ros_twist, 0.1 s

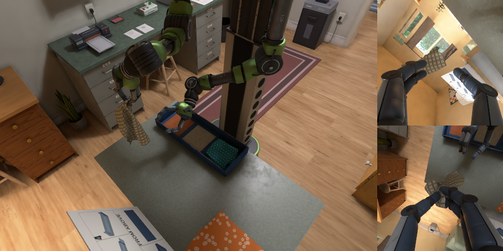R 631 54 392, 11 -23 -97, -43 86 -26, 0, tips 0 -7 146, 12 7 148, -12 6 148. L 522 81 187, 100 -5 -6, 0 76 -65, 52, tips 0 35 146, 12 -34 147, -12 -34 147. Base. Camera 828 678 950, -38 -52 -77, -75 65 -7

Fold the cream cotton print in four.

right_twist: {linear: {x: 0.000, y: 0.000, z: 0.000}, angular: {x: 0.00, y: 0.00, z: 0.00}}
right_gripper: {position: 0.000}
right_thumb: {thumb_x: 0.000, thumb_y: 0.000, thumb_z: 0.000}
right_index: {index_x: 0.000, index_y: 0.000, index_z: 0.000}
right_middle: {middle_x: 0.000, middle_y: 0.000, middle_z: 0.000}
left_twist: {linear: {x: 0.020, y: -0.010, z: -0.012}, angular: {x: -0.61, y: -0.19, z: 0.05}}
left_gripper: {position: 0.052}
left_thumb: {thumb_x: 0.000, thumb_y: 0.000, thumb_z: 0.000}
left_index: {index_x: 0.000, index_y: 0.000, index_z: 0.000}
left_middle: {middle_x: 0.000, middle_y: 0.000, middle_z: 0.000}
cmd_vel: {linear: {x: 0.000, y: 0.000}, angular: {z: 0.00}}
